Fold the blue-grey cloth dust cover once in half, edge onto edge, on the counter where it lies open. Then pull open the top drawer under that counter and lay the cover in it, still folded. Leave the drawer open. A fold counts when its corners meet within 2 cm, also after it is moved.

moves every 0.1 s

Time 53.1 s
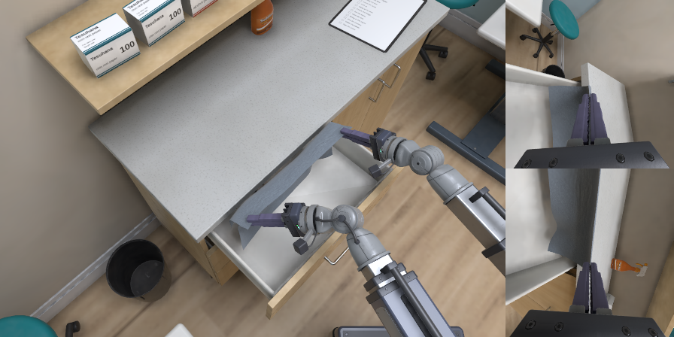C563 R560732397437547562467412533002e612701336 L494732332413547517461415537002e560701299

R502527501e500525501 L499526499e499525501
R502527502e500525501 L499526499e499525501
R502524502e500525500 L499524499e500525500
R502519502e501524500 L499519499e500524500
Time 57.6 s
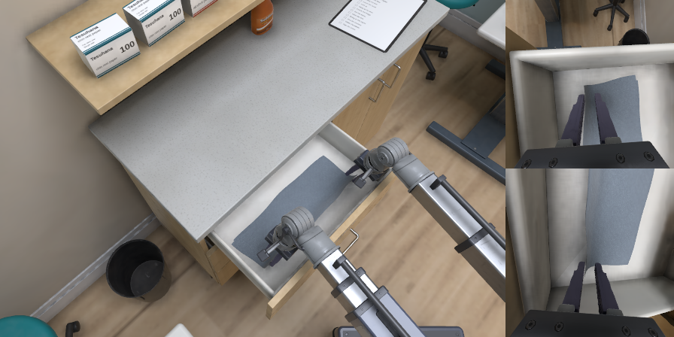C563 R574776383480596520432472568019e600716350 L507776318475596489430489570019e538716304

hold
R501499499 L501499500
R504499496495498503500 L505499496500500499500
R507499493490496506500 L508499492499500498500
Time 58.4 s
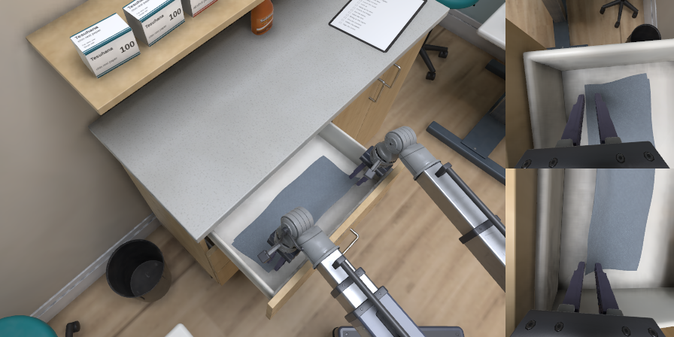C563 R577776381475597498430483570019e605716360 L511777315481597484430498571019e537716305

R503500497487500492500 L505500496501500497500
R504501496491500491500 L505500495502500497500
R504501495498500492500 L505501495504500496500
R504501496502500494500 L504501496504500496500
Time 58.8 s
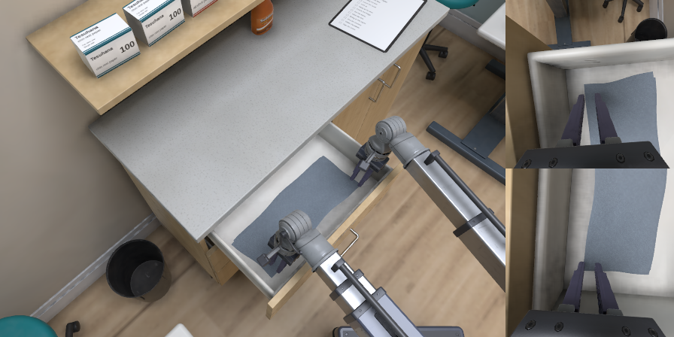C563 R578777379485598486429499571019e600716366 L512777313486598486430500571019e537716302

R503501497503500496500 L503500497503500497500
hold
hold
hold
R500497500 L500497500
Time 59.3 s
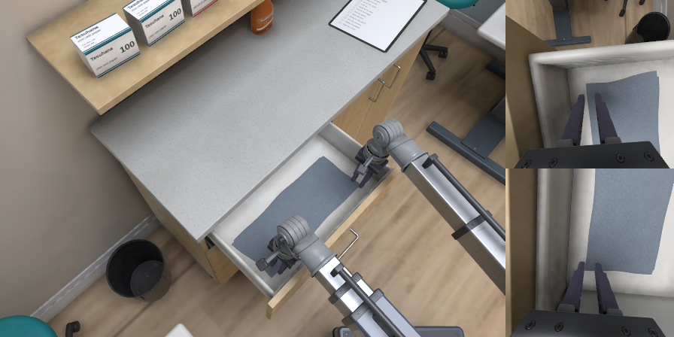C563 R578778379488599488429500571019e598716364 L513778313488599489430500571019e536716300

R500493500e500494500 L501493500e500494499
R501487500e500488500 L501487500e501488499
R501480500e501482500 L501480499e501482499
R501473500e501477501 L500473499e501477500
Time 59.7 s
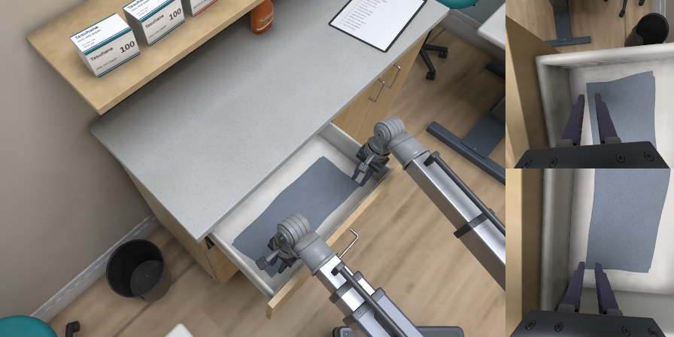C563 R578774379488599488429500571019e598712364 L513774313488599489430500571019e536712300

R501467500e502475502 L500467499e502475500
R501467500e502475501 L501467500e502475501
R501467500e501475501 L501467500e502475500
R500467500e500475500 L501467500e501475500
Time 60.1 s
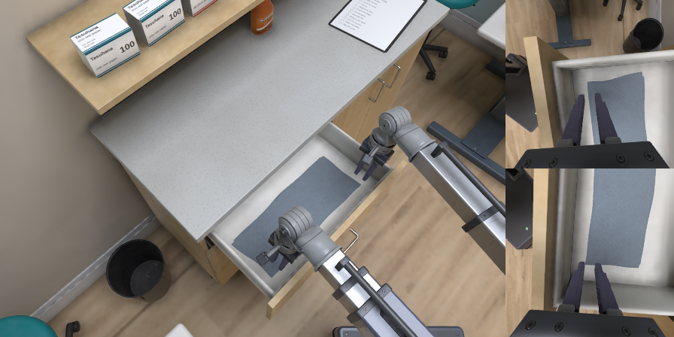C563 R578764379488598488429500571019e599702365 L513764312488599488430500571019e536702300

R500467500e500475500 L501467500e501475500
R501468500e500475499 L501468500e501475499
R501468499e501475499 L501468500e501475499
R501467499e501475499 L500467500e501475499
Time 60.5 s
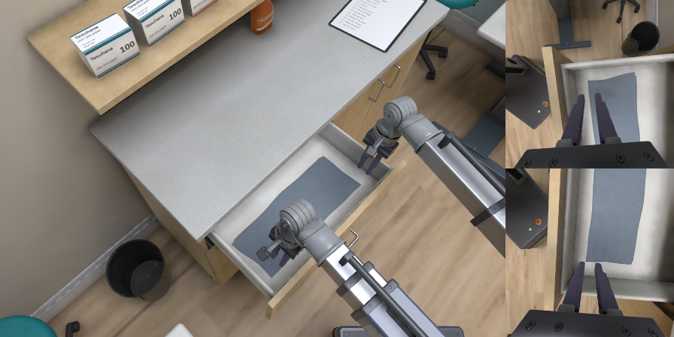C563 R578754379488598488429500571019e599692365 L513754313488599488430500571019e537692300

R501467499e501475500 L500467499e501475499
R501467500e501475500 L501467499e501475499
R501468500e500475500 L501468499e501475499
R501469500e500475500 L501468500e501475499
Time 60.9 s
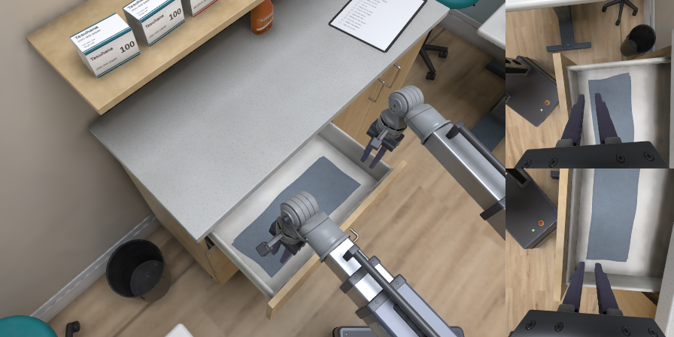C563 R578743379488598488429500571019e599682365 L513744312488599488430500571019e537682300

R500472500e499475499 L501471500e500475499
R500477500e499477498 L501477500e499477498
R501485500e499486499 L501485500e499486498
hold
